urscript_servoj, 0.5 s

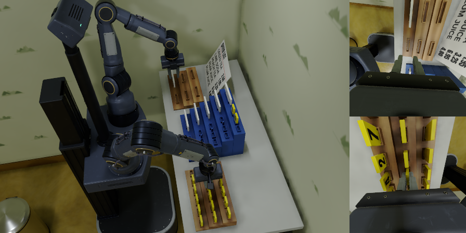R joints 24 27 10 113 -37 42 -77, 402 -313 63, 0 0 -100, -100 0 0, 7. L joints -36 5 -40 120 -20 57 -83, 344 268 184, 0 0 -100, 100 0 0, 28. Torso joints 505. Base. Camera 267 -1039 1370, 3 66 -75, 99 -13 -8
servoj([0.4145, 0.4639, 0.1787, 1.9662, -0.6441, 0.7360, -1.3411]) # right
rq_move(239) # right
servoj([-0.6268, 0.0867, -0.6997, 2.0870, -0.3533, 0.9941, -1.4460]) # left
rq_move(190) # left
set_torso([0.505])
set_base([0.000, 0.000, 0.0000])

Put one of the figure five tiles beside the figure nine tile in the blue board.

servoj([0.4034, 0.3664, 0.2253, 1.9353, -0.5666, 0.8636, -1.3904]) # right
rq_move(255) # right
set_base([0.000, 0.000, 0.0002])
